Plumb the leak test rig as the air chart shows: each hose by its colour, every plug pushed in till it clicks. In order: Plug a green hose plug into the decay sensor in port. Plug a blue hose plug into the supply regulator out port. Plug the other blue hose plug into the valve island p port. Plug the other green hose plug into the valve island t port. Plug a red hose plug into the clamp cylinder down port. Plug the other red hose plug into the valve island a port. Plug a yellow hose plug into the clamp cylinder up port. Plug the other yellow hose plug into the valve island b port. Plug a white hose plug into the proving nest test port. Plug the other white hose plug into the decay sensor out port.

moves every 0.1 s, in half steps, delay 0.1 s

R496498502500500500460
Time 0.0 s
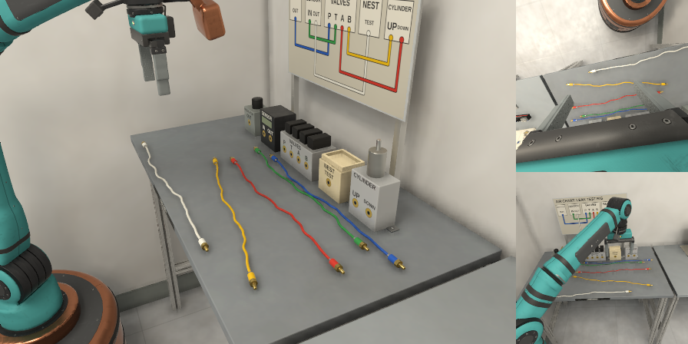C527 R447552443500600500457500590110

R501506512500494498460
R507518531502486496466
R518534560503474494500
R528550587505466490500
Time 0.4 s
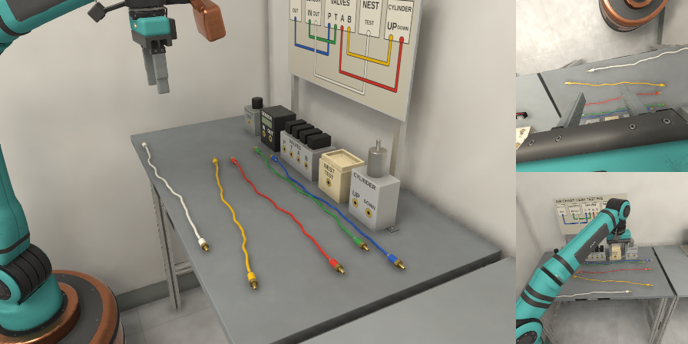C527 R447554445501600500453500588064

R534562606507460491500
R535568614509458489500
R537570616509456489500
R539570616509456489500
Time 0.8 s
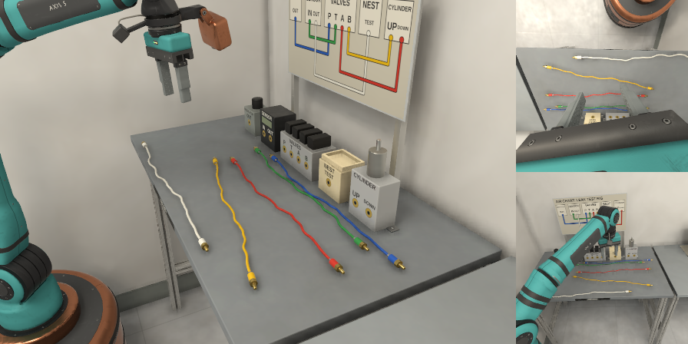C527 R453564462505600504435500576064

R539570618511454491500
R541570619511454491500
R541572619513456491500
R541572619513456493500
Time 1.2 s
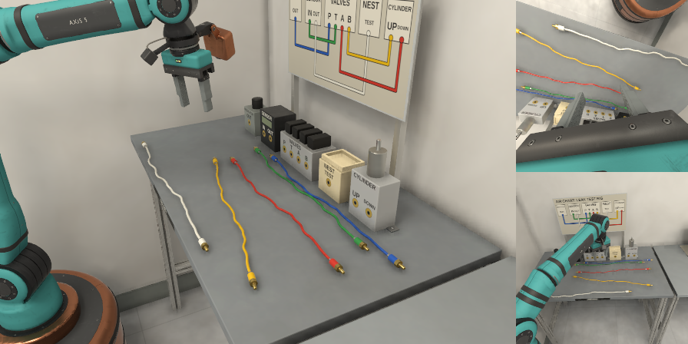C527 R460576480508599511418500557064

R538572620513456493500
R538572620513454493500
R538570620515456495500
R541570619515456495500
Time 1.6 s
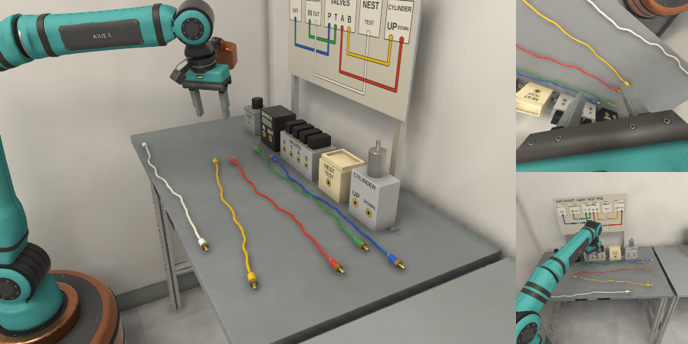C527 R467588499508598519406500535064

R542572621514456497500
R540572621514454497500
R540572621514454497500
R540572621514456499500
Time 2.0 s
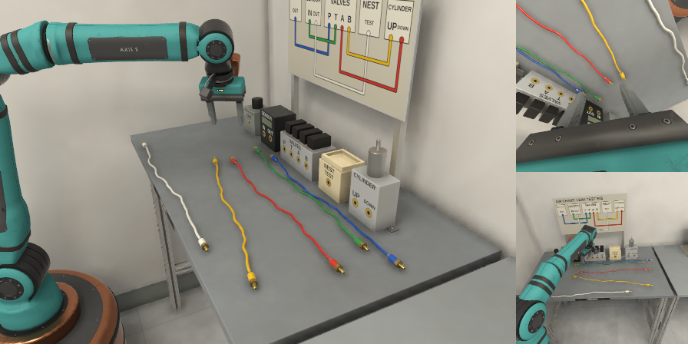C527 R473600518503596527401500511064

R541574619514456499500
R539580616514456501500
R537584612514454501500
R536588608514456503500
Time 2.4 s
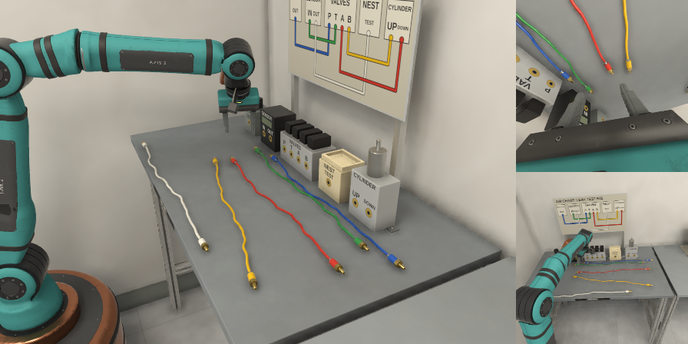C527 R480612537495594534401500486064

R533584594514458503500
R525572577512464503500
R517550552508474501500
R507526529506486501500
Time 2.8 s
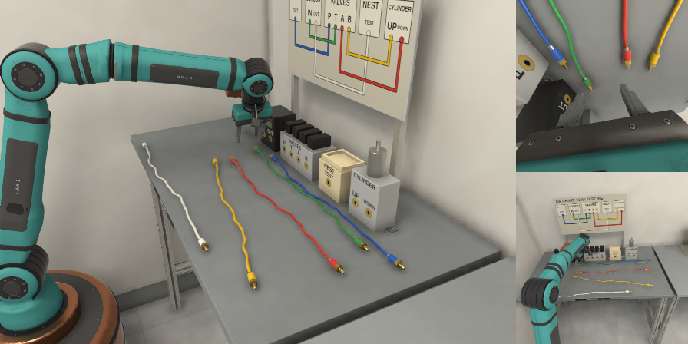C527 R485625552485591538407500464064

hold
R500500502502498500500
R498498500
hold
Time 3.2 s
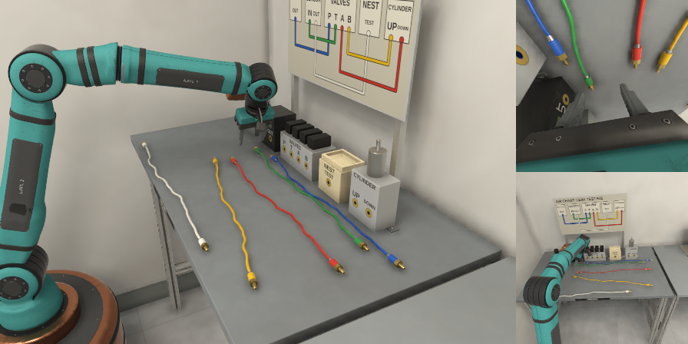C527 R486628554483591539408500460064

hold
hold
hold
R498496502
R496494502
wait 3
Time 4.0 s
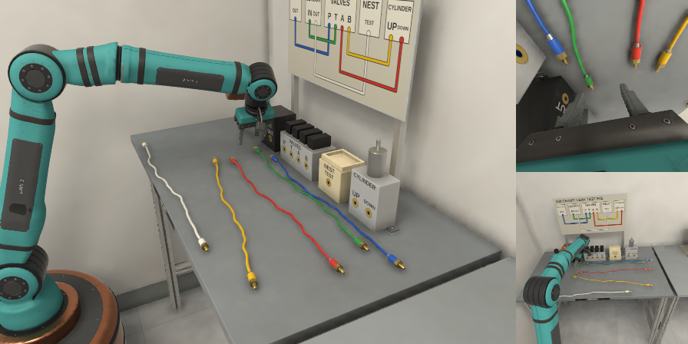C527 R486627554483591539408500460064

R500500500
R502508500
R506518503
R508526503
R508530505
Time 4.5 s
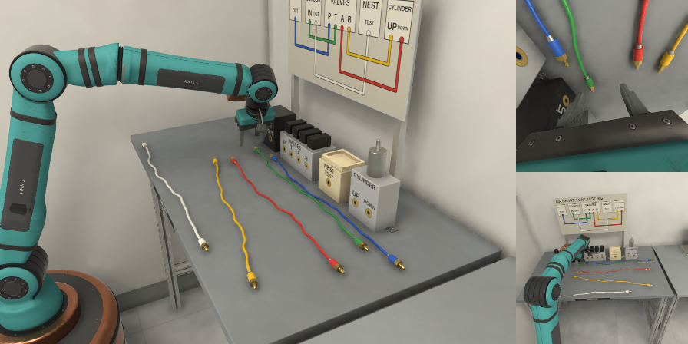C527 R487629555483591539408500460064

R504536502
R500538502
R498534500
R498524500
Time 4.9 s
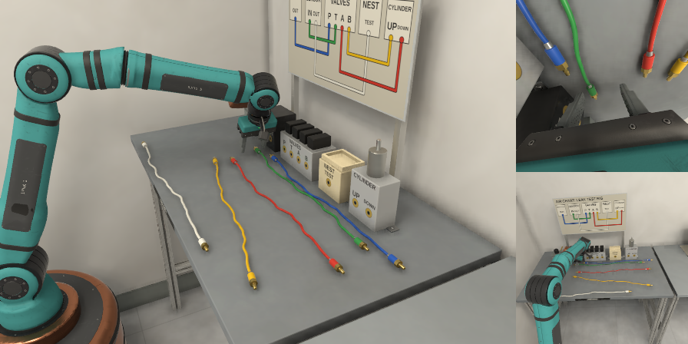C527 R488635555483591539408500460064

R498512500
hold
hold
R498498500500500500460
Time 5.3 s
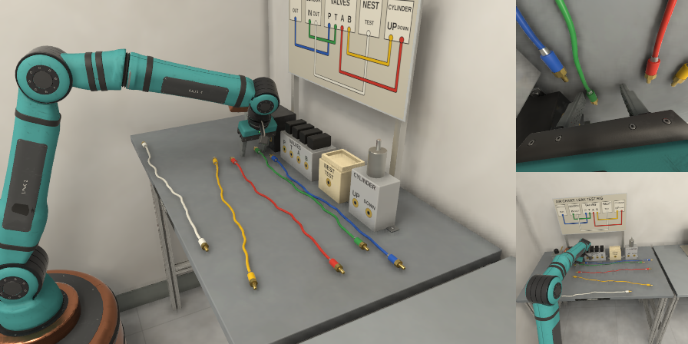C527 R488638555483591539408500460064

R498498500500500500460
R498498500500500500460
R498498500500500500460
hold
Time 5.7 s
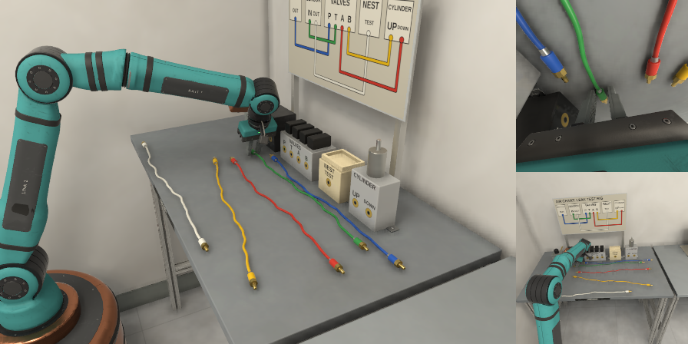C527 R488638555483591539408500460014

hold
hold
hold
R496490500500510500500
R492482499500520500500
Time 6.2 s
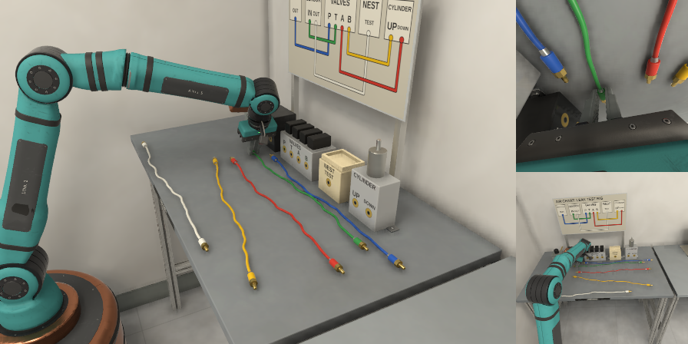C527 R488638555483590539408500460013

R488472497500532500500
R486464497498540498500
R484460498498546498500
R484458500498548498500
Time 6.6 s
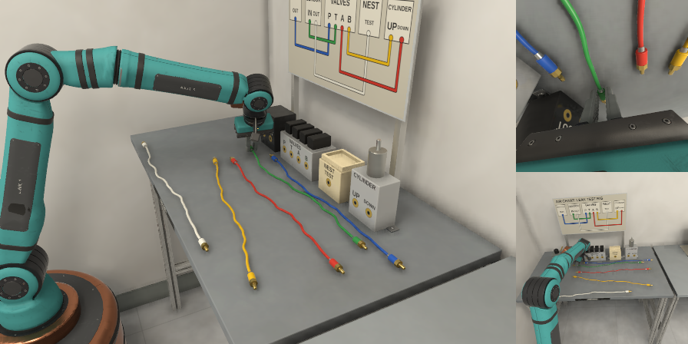C527 R486634555490591541403500477013

R484458502500550500500
R485458505500550500500
R487460507500550500500
R489460511500548498500
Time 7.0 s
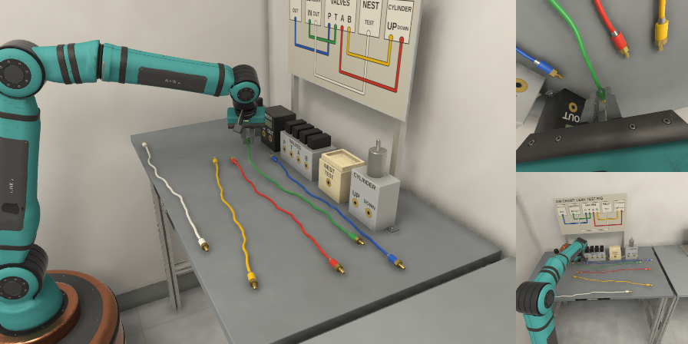C527 R484628555501591542400500504013

R490462515500548498500
R494466522500548498500
R497474528500550500500
R501486534500550500500
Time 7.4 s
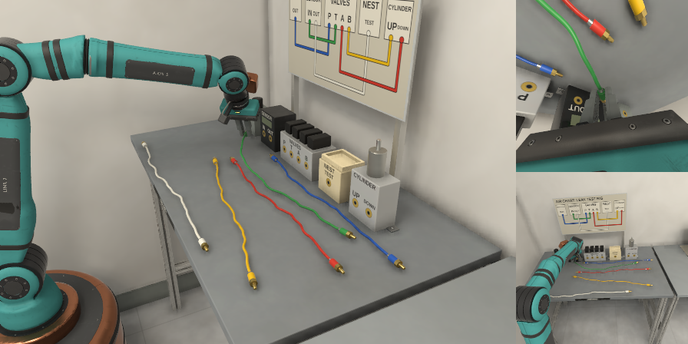C527 R483622558513591539405500531013

R504498537500550500500
R504506537500548498500
R507514533500548498500
R507518529500548498500
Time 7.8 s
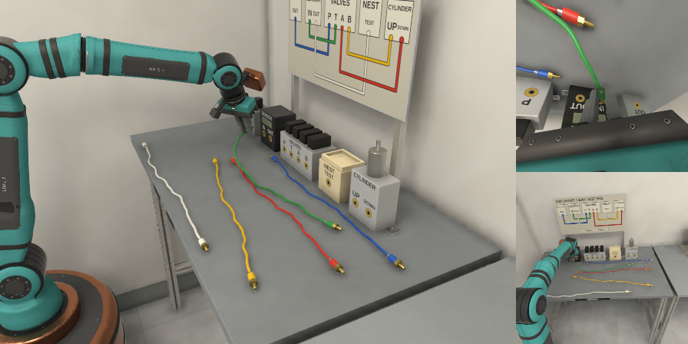C527 R484623563523591534417500556013

R508522525500548500500
R508526523500548500500
R510526521498550500500
R512524521498548500500
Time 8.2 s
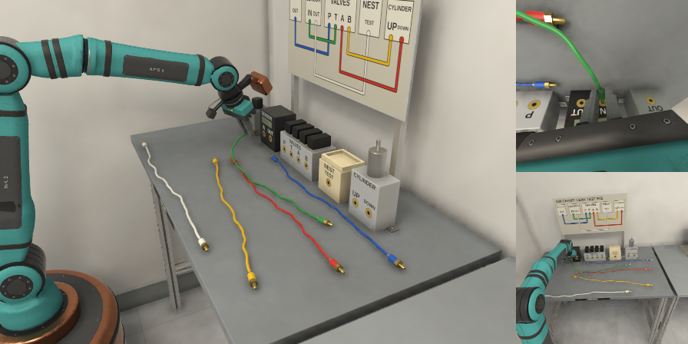C527 R486627567531591527435499576013

R512518519498544500500
R510510517500536498500
R505504511500524498500
hold
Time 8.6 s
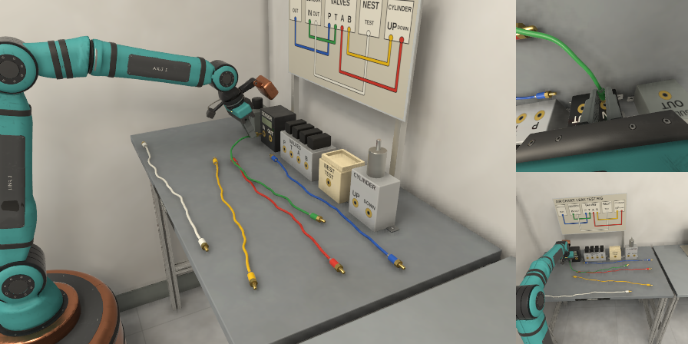C527 R488630571536591518455500589013

hold
hold
hold
hold
hold
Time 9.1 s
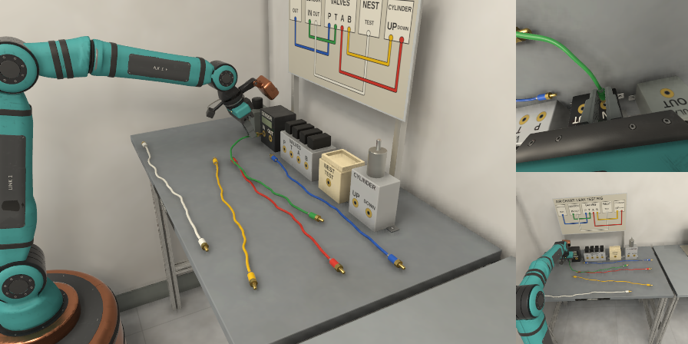C527 R488630571537591517458500591013

R500498498
R502498498500502500500
R504498498
R508498501
R510498503
R512498505
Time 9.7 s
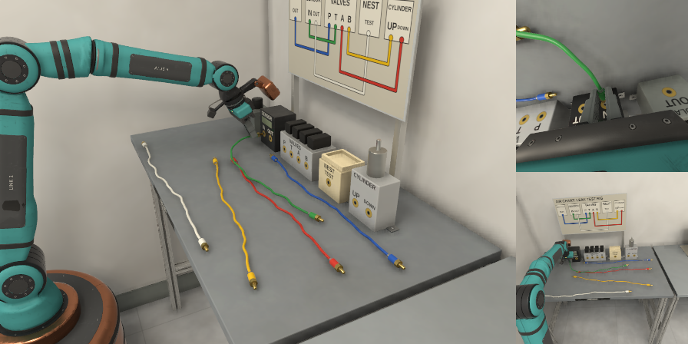C527 R489630571537591517459500591013

R511496507
R513496507
R513498507
R515498508
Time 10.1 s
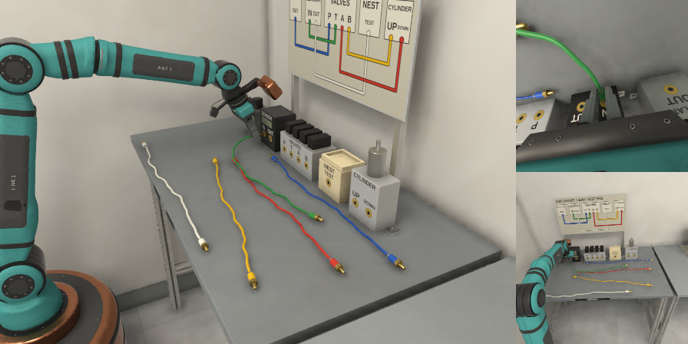C527 R491630572537592516459500591013

R515498508
R517498508
R519498508
R521498508502500496500
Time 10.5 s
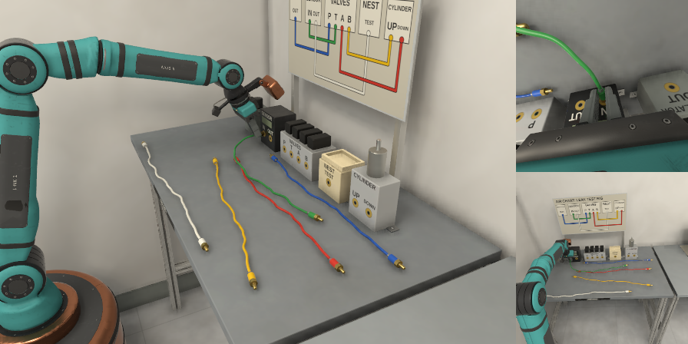C527 R492630573536592516459500591014

hold
R508498503
R504498502
R498498500
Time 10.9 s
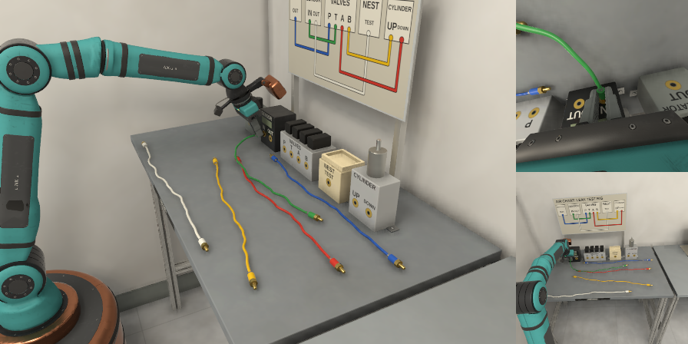C527 R493630573536592516459500591013

R496498498
hold
hold
hold
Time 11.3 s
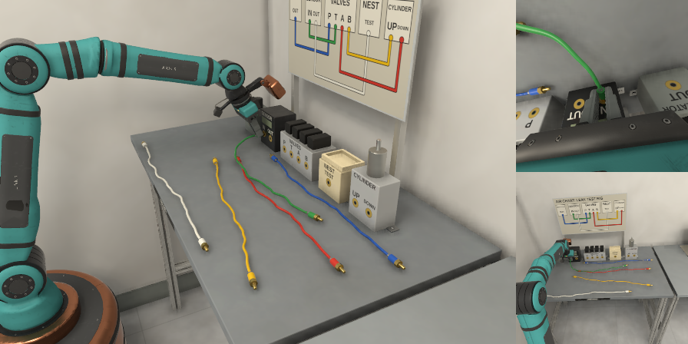C527 R493630573537591517459500591013

hold
R498498498500500500519
hold
hold
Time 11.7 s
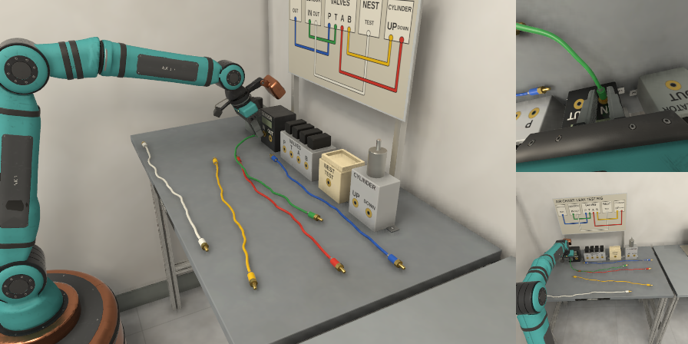C527 R493630573538591517459500591030

R498496500
hold
R496490500
R494482495
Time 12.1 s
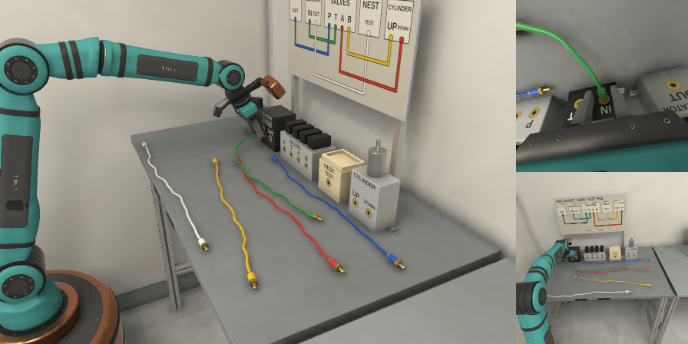C527 R493630573537591517459500591032

R493472491500490498500
R491466485500480498504
R492464479500468500500
R493466473500458500500
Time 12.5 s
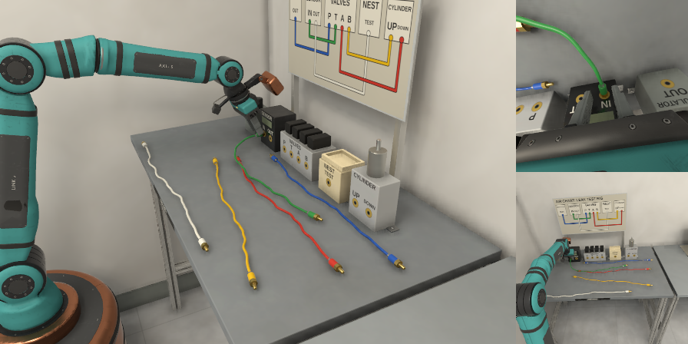C527 R492626572537591519453500588036

R495470465500454500500
R498476460500452500540
R500482456502452500540
R503488454502450500537
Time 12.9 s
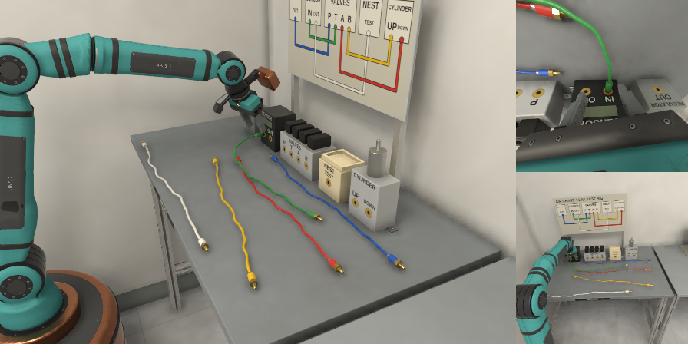C527 R492622566531591527433501574068

R505492454502450500500
R505496454500450500500
R505500454500450500500
R505504454500452500500
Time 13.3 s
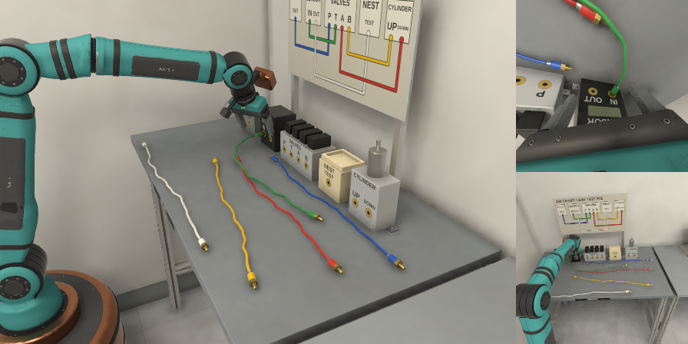C527 R492621559522591536415500552094

R504506456500452500500
R504506456500452500500
R504506458500450500500
R504506456500450500500
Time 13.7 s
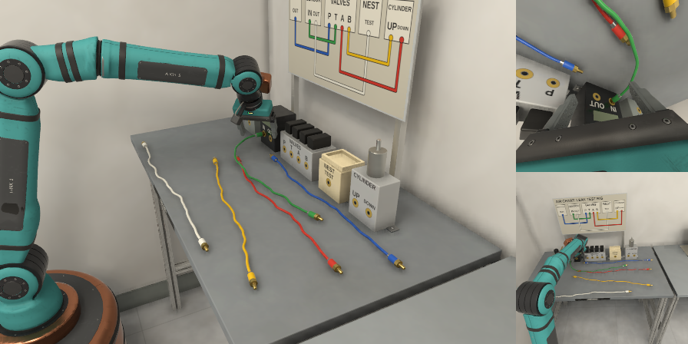C527 R493622552512591540404501527094

R504508458500450500500
R504512456500452502500
R504512458500452502500
R502512458500452502500
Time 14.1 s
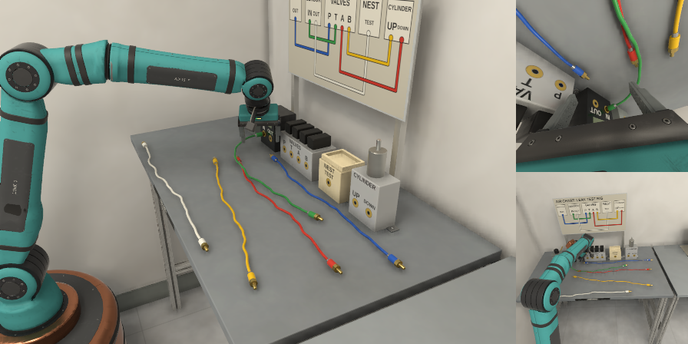C527 R494624545500591542400501499094

R502512460500450500500
R502512462500452500500
R501510468500456500500
R501510474500464502500
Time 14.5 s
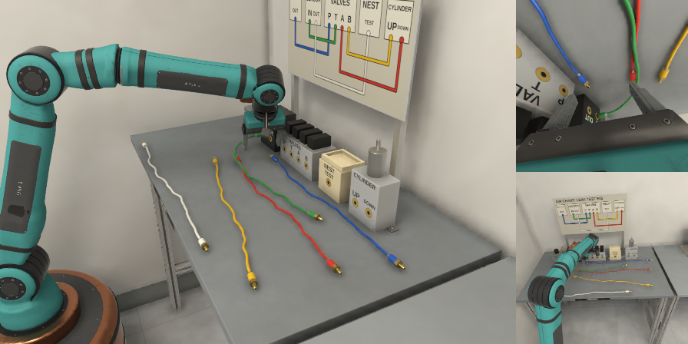C527 R495626539489591541404501472094

R499504486500476502500
hold
hold
hold
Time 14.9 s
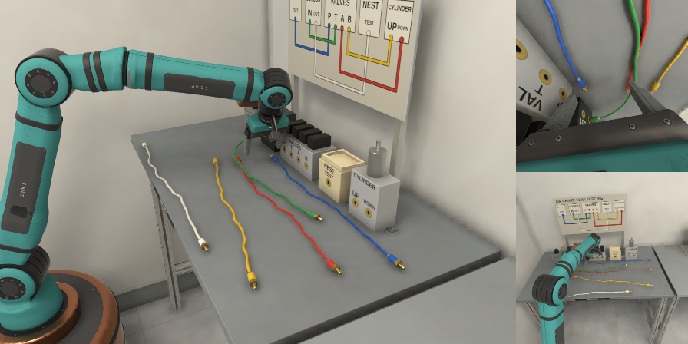C527 R495628536483590539408500460094

hold
hold
hold
hold
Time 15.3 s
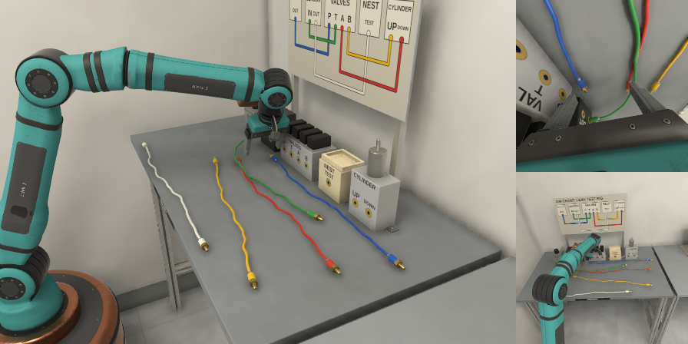C527 R495628536483591539408500460094

hold
hold
hold
hold
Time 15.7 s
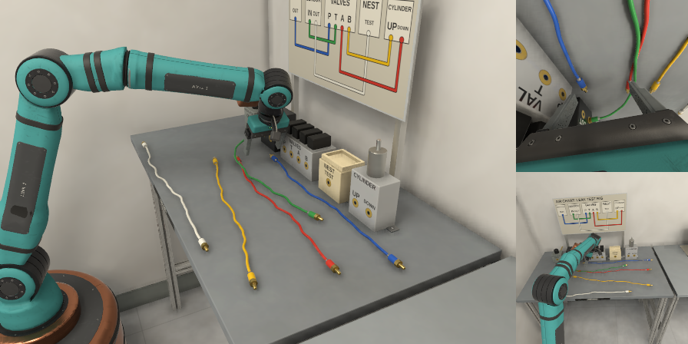C527 R495628536483591539408500460094

hold
hold
hold
hold
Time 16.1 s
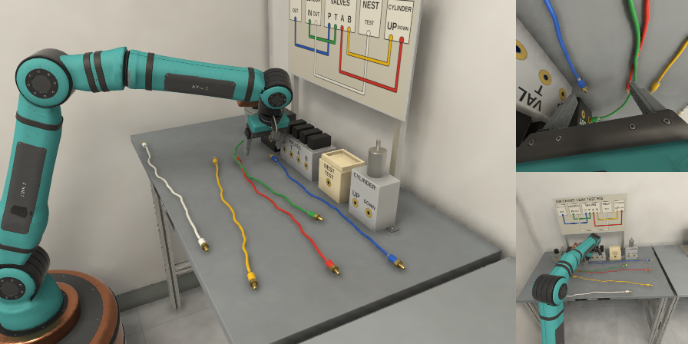C527 R495628536483591539408500460094

hold
hold
hold
hold
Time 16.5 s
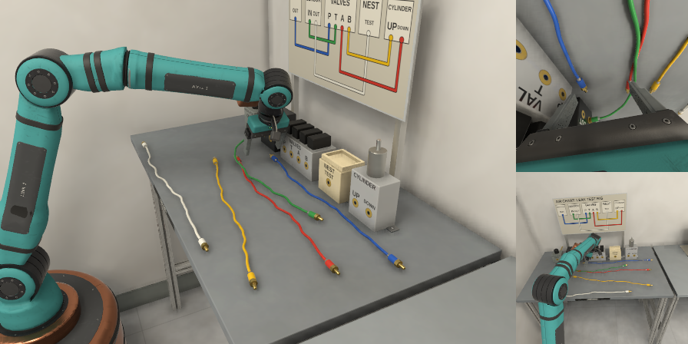C527 R495628536483591539408500460094

hold
hold
hold
hold
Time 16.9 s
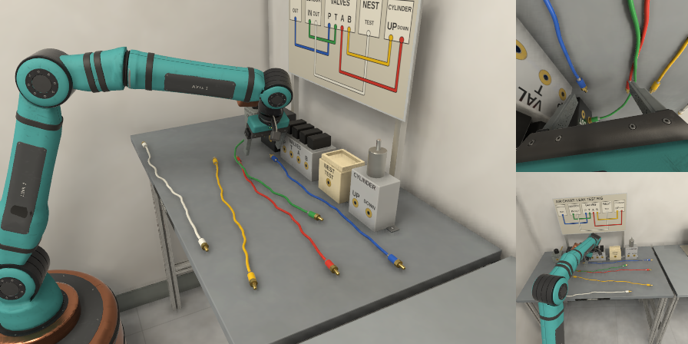C527 R495628536483591539408500460094

R500508502
R504518502
R506528505
R506530505
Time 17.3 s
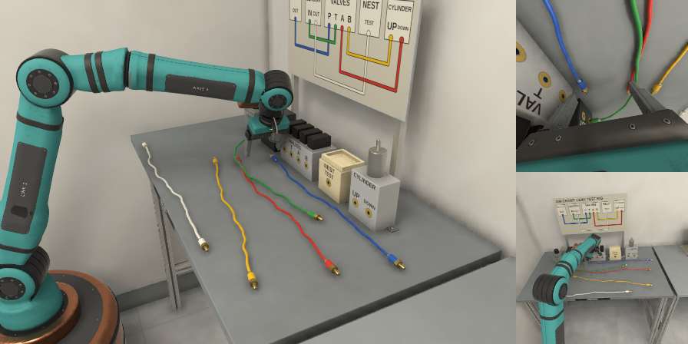C527 R496630536483591539408500460094

R504534502500498498500
R500536502
R500532500
R498524502
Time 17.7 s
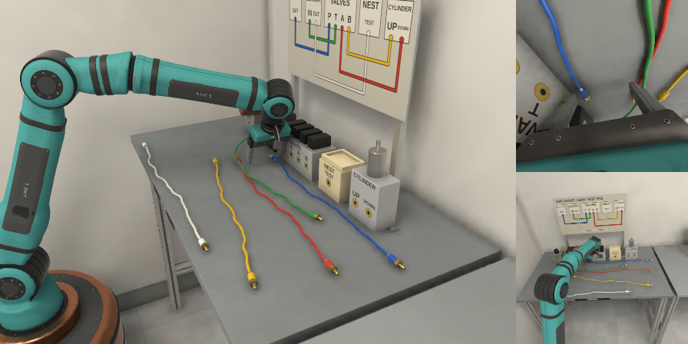C527 R497636537483591539409500459094

hold
hold
R498500500
R498498500500500500460
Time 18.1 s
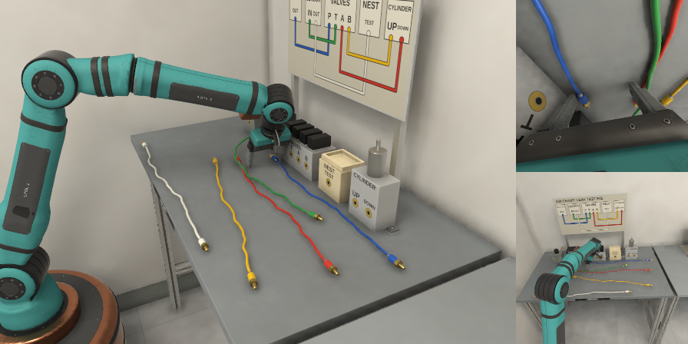C527 R497638537483591539409500459094

R498498500500500500460
R498498500500500500460
R498498502500500500460
R498496502500500500460
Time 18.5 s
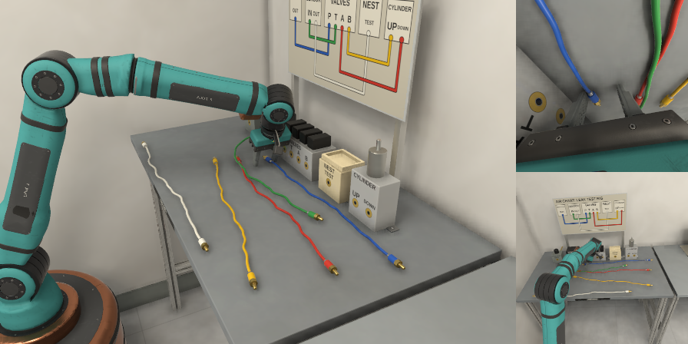C527 R497638536483591539409500459043

R498496502500500500468
hold
hold
hold
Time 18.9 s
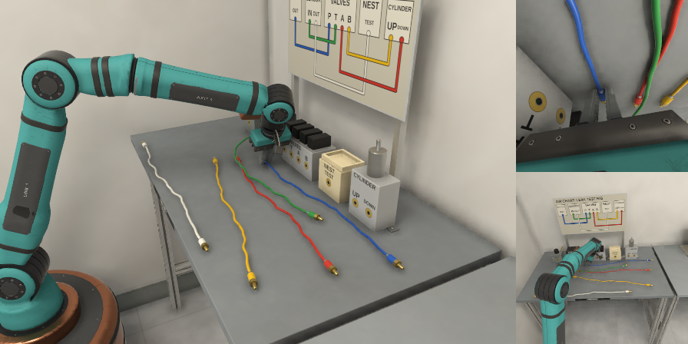C527 R497638537483591539409500459013

hold
hold
hold
R492482499500510500500
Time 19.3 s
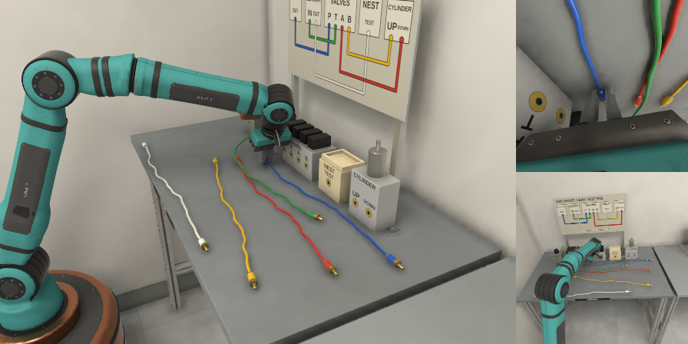C527 R497638537483591539409500459013

R486464501498522500500
R475440506498534500500
R469422513498542498500
R463420527500546498500
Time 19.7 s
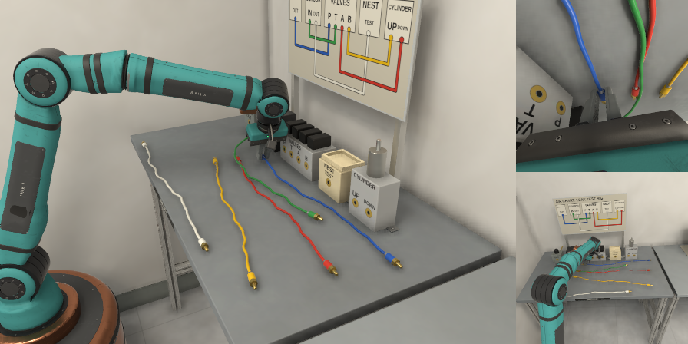C527 R495633537487591540404500470013

R458424540500548498500
R454440558500548500500
R451454572500548500500
R450470583500548500500
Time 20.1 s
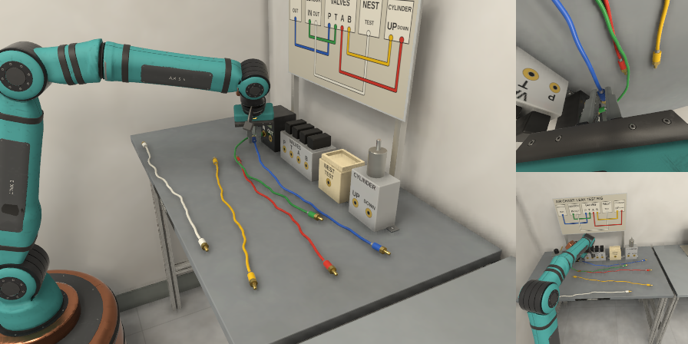C527 R489621543499591541400500497013

R451484588500550498500
R451492592500550498500
R451496594500550498500
R453496594500548500500
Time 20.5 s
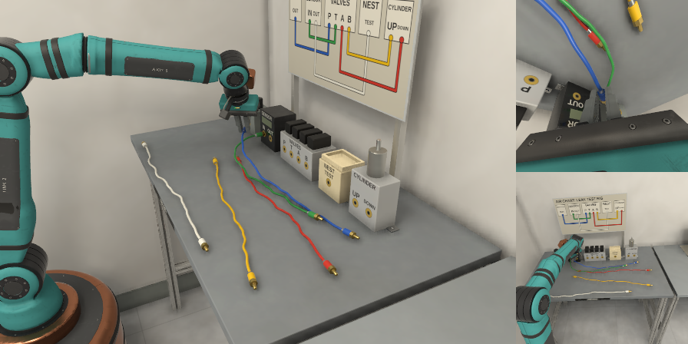C527 R481619558510591540403500525013

R453496594500548500500
R454496596500548500500
R454498596500550500500
R458500598500550498500
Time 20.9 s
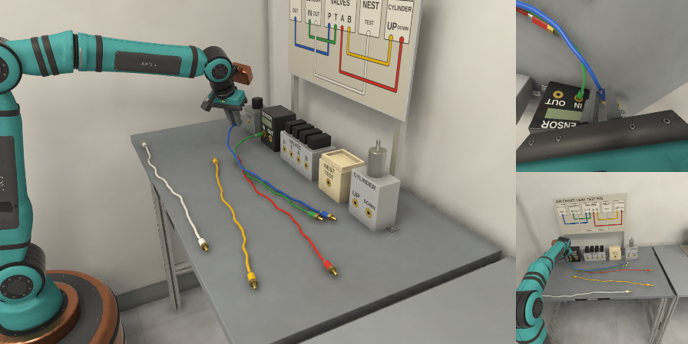C527 R474619573520592535413500550013

R464506597500550498500
R477518594500548500500
R493530588500548500500
R515542572500548500500
